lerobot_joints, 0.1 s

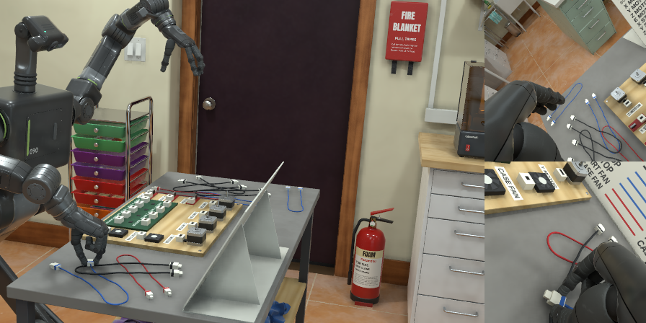R joints 118 68 -125 96 -68 40 156, 516 -339 877, 0 0 -100, 77 64 1, 4, tips 15 33 124, 16 58 125, 6 44 64, -10 42 57, -22 41 52. L joints 4 137 39 99 124 -76 35, 403 267 1262, 0 0 -100, -100 0 0, 96, tips 15 12 123, 21 -106 124, 4 -106 125, -13 -107 122, -28 -104 102. Torso joints 230. Base. Camera 1382 -1501 1498, -38 89 -25, 91 40 5
{"right_j1.pos": 118.3, "right_j2.pos": 68.0, "right_j3.pos": -125.4, "right_j4.pos": 95.9, "right_j5.pos": -68.2, "right_j6.pos": 39.6, "right_j7.pos": 156.0, "right_grip.pos": 4, "right_thumb_x.pos": 14.8, "right_thumb_y.pos": 32.6, "right_thumb_z.pos": 124.0, "right_index_x.pos": 15.8, "right_index_y.pos": 57.9, "right_index_z.pos": 125.5, "right_middle_x.pos": 6.4, "right_middle_y.pos": 44.4, "right_middle_z.pos": 64.0, "right_ring_x.pos": -9.7, "right_ring_y.pos": 41.5, "right_ring_z.pos": 56.6, "right_little_x.pos": -21.7, "right_little_y.pos": 41.2, "right_little_z.pos": 51.5, "left_j1.pos": 4.0, "left_j2.pos": 136.7, "left_j3.pos": 39.2, "left_j4.pos": 98.6, "left_j5.pos": 123.6, "left_j6.pos": -76.5, "left_j7.pos": 35.0, "left_grip.pos": 100, "left_thumb_x.pos": 15.0, "left_thumb_y.pos": 12.0, "left_thumb_z.pos": 123.1, "left_index_x.pos": 21.1, "left_index_y.pos": -105.6, "left_index_z.pos": 124.2, "left_middle_x.pos": 4.0, "left_middle_y.pos": -106.2, "left_middle_z.pos": 125.3, "left_ring_x.pos": -12.6, "left_ring_y.pos": -106.9, "left_ring_z.pos": 121.5, "left_little_x.pos": -28.2, "left_little_y.pos": -104.4, "left_little_z.pos": 102.2, "t1.pos": 229.9, "forward.pos": 0.0, "left.pos": 0.0, "turn_left.pos": 0.0}

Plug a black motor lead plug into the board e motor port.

{"right_j1.pos": 117.7, "right_j2.pos": 68.0, "right_j3.pos": -125.3, "right_j4.pos": 95.8, "right_j5.pos": -68.2, "right_j6.pos": 39.6, "right_j7.pos": 155.6, "right_grip.pos": 5, "right_thumb_x.pos": 14.9, "right_thumb_y.pos": 31.1, "right_thumb_z.pos": 124.0, "right_index_x.pos": 15.8, "right_index_y.pos": 60.4, "right_index_z.pos": 125.5, "right_middle_x.pos": 6.3, "right_middle_y.pos": 44.4, "right_middle_z.pos": 63.9, "right_ring_x.pos": -9.1, "right_ring_y.pos": 41.5, "right_ring_z.pos": 56.6, "right_little_x.pos": -21.1, "right_little_y.pos": 40.8, "right_little_z.pos": 51.8, "left_j1.pos": 3.9, "left_j2.pos": 136.7, "left_j3.pos": 39.2, "left_j4.pos": 98.6, "left_j5.pos": 123.6, "left_j6.pos": -76.5, "left_j7.pos": 35.0, "left_grip.pos": 100, "left_thumb_x.pos": 15.0, "left_thumb_y.pos": 12.0, "left_thumb_z.pos": 123.1, "left_index_x.pos": 21.1, "left_index_y.pos": -105.6, "left_index_z.pos": 124.2, "left_middle_x.pos": 4.0, "left_middle_y.pos": -106.2, "left_middle_z.pos": 125.3, "left_ring_x.pos": -12.6, "left_ring_y.pos": -106.9, "left_ring_z.pos": 121.5, "left_little_x.pos": -28.2, "left_little_y.pos": -104.4, "left_little_z.pos": 102.2, "t1.pos": 229.9, "forward.pos": 0.1, "left.pos": 0.0, "turn_left.pos": 0.0}
